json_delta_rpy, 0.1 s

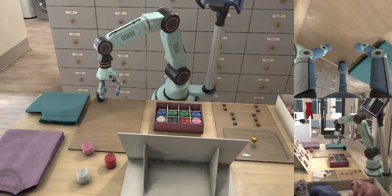R 298 -344 124, 3 3 -100, 15 -99 -2, 67, tips 0 -42 147, 36 20 146, -36 21 146. Base. Camera 1454 -8 822, -85 -10 -52, -12 99 -1

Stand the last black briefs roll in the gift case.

{"arm": {"position": {"x": -18.0, "y": -12.9, "z": -1.0}, "rotation": {"roll": -0.5, "pitch": 0.2, "yaw": 0.6}, "grip": 0.48}}
